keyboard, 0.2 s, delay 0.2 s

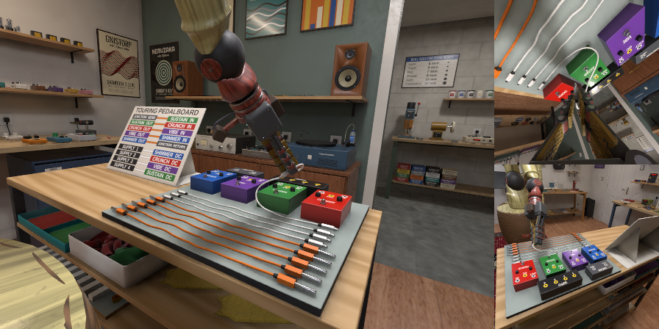R 99 112 554, 53 72 45, -31 -32 89, 9. Camera 253, 1 20 98, 100 -4 0

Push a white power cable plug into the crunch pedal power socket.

> d29 f6 w24 k3 q3 l9 x9
